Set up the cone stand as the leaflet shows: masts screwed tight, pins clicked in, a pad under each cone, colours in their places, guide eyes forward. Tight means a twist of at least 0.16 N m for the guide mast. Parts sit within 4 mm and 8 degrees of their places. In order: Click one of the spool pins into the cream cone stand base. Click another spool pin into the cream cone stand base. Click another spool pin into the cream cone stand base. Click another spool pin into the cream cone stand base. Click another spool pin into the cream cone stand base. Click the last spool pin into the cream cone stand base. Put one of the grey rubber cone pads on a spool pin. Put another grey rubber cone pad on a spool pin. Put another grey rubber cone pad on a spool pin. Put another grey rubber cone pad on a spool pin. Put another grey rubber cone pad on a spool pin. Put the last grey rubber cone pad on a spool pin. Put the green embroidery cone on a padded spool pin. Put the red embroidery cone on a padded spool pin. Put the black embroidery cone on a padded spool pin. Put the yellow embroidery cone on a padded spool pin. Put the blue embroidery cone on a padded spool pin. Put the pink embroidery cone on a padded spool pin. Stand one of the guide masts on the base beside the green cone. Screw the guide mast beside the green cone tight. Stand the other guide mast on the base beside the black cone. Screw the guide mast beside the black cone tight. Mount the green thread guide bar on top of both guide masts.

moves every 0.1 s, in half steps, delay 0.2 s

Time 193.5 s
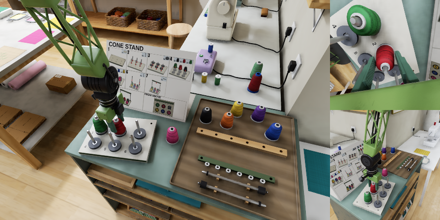C547 R442657377499600500534500594056e434485338

hold
R500488500
R502474500
R502458500
R502446500
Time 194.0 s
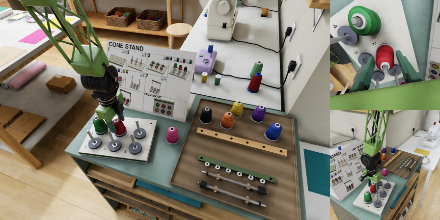C547 R442654377499600500534500594056e433482336

R502432500
R508424500
R530442505
R555466511498500500505
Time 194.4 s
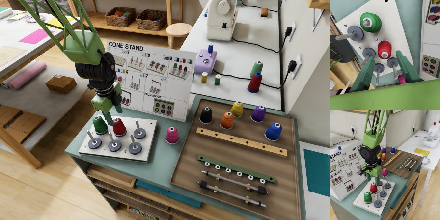C547 R443640377499600500534500594056e432472329

R576488515
R588500518
R593506517
R593508517
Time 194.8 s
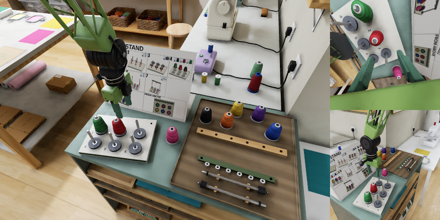C547 R460636380499600499534501594061e441471326

R593508515
R593508515
R593506515
R593504513
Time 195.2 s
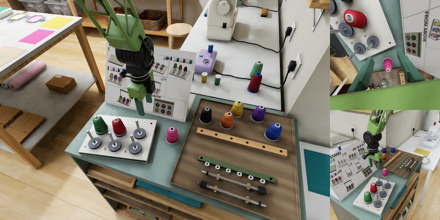C547 R477638383499600499534501594061e454477325

R595506514
R595506516502500500504
R593504515
R591504517500500498500
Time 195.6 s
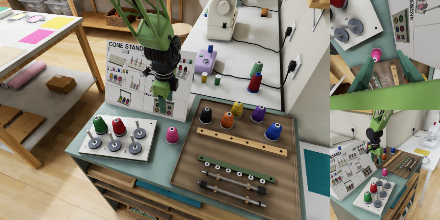C547 R500639386499600500534501594065e467483324

R588506518
R591506517
R593504515
R593504515500502500503
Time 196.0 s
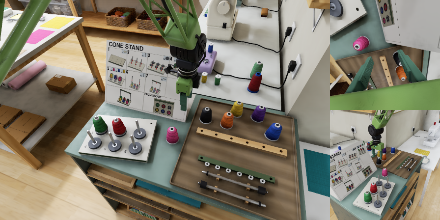C547 R517640390499600499534501594065e478490323

R575520515500502500503
R557540513502500498496
R529562507
R512574503
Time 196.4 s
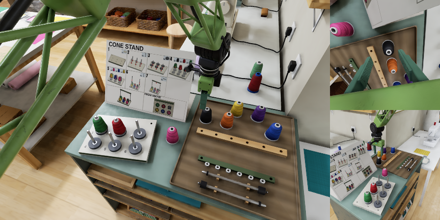C547 R534645393499600500535500594064e487500323

R500576498500500500500
R500566498
R500548498
R500534500
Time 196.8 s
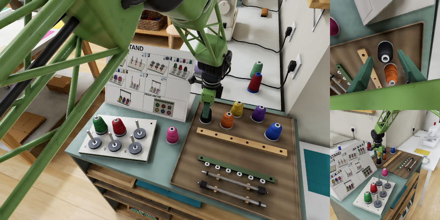C547 R535659393499600500535500594064e491511327

R500518502
hold
hold
R500500502500500500490
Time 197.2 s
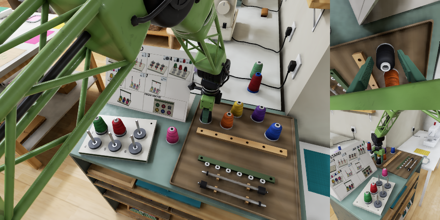C547 R535664393499600500535500594064e492514328

R497500503500500500473
hold
hold
hold
hold
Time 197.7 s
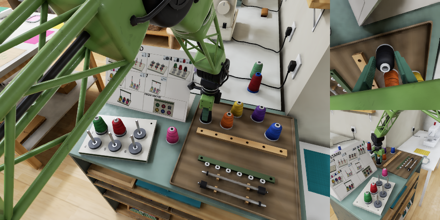C547 R534664393499600500535500594046e491514328

hold
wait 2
R500486500
R498472500
R498454502
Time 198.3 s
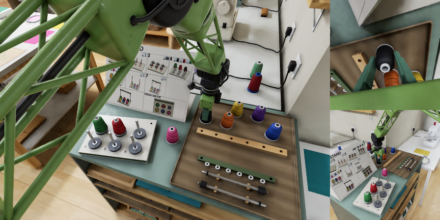C547 R534664393499600500535500594046e491514328

R500442502
R500428500
R498416500
R498410500
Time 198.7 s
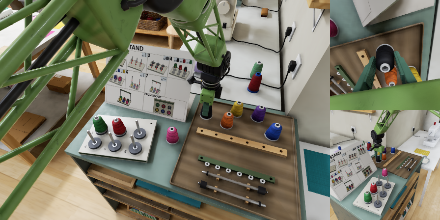C547 R534651393500600500535500594046e489505325

R496412499
R485426494
R467442490
R446462486
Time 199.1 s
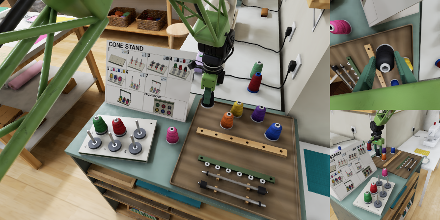C547 R533633393500600500535500594046e485493320

R431482480
R419494477
R412500474
R408500473
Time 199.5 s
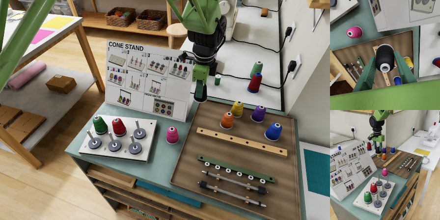C547 R521628390500600500535500594046e477483319

R408500473
R412500474
R414500474
R414498474
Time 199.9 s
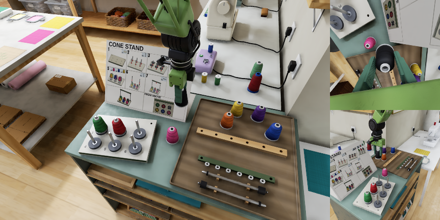C547 R499628383500600500535500594046e466474318

R412498474
R412496474
R413496476
R415500477
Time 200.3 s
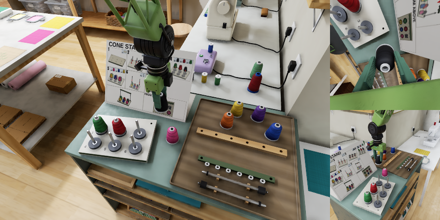C547 R483628378500600500535500594046e455468318

R419504475
R440520482
R467536492
R488542499
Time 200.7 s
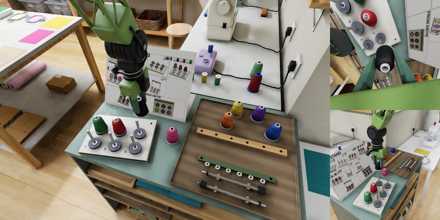C547 R466628373500600500535500594046e446465319

R498530502
R500514500
R502506500
hold
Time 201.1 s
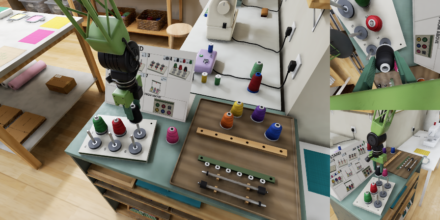C547 R463636373499600500535500594046e446469323

hold
R500500500
R500502500
R502504500
R502506502
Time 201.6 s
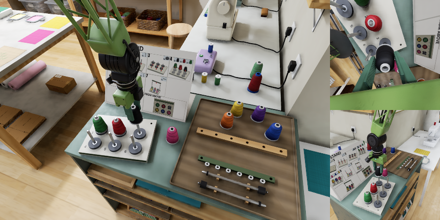C547 R463636373499600500535500594046e446469323

R502508502
R500508500
R500510500
R500510500
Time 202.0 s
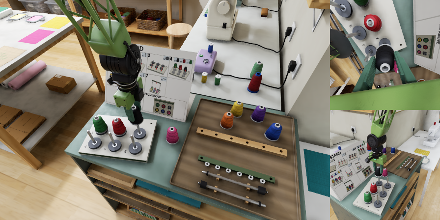C547 R463638373499600500535500594046e447471324

R500512500
R498512500
R500510500
R500510500
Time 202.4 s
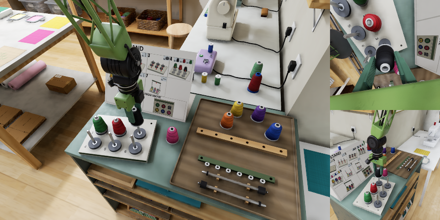C547 R463640373499600500535500594046e447472325

R500512498
R500512498
R502512498
R502510500
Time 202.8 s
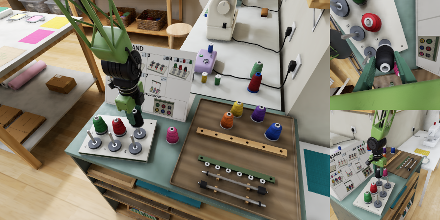C547 R463643373499600500535500594046e447474326

R500510502
R500510502
R500512500
R500512500
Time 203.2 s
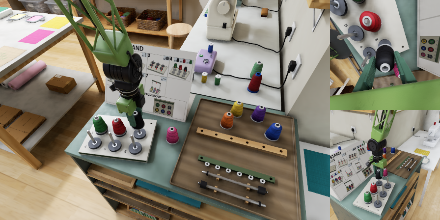C547 R463645373499600500535500594046e448476328

R500512500
R500510500
R500512500
R500512500
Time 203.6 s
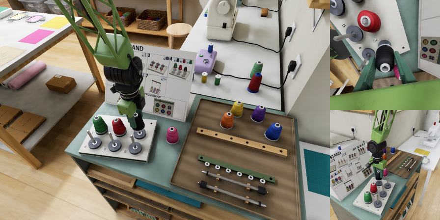C547 R463647373499600500535500594046e448478329

R500512500
R500510500
R500510500
R500510500
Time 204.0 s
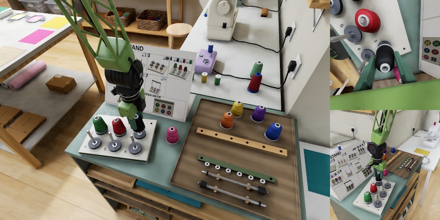C547 R463650373499600500535500594046e449480330

R500510500
R500512500
R500512500
R500512500
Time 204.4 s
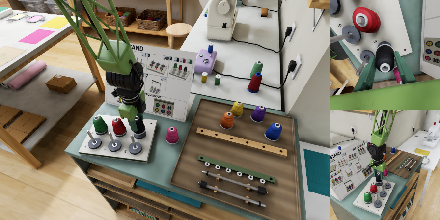C547 R463652373499600500535500594046e449482331

R500512500
R500512500
R500512500
R500510500
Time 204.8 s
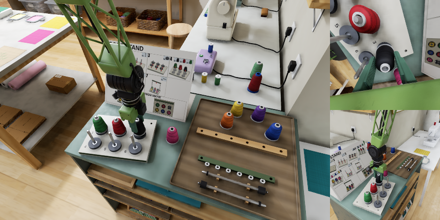C547 R463655373499600500535500594046e450484333

R500512500
R500512500
R500512500
R500512500
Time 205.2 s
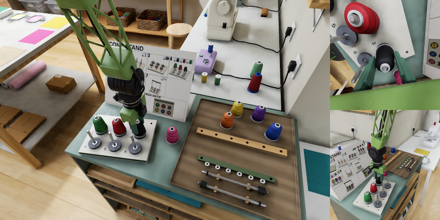C547 R463657373499600500535500594046e450486334

R500500500
hold
hold
hold
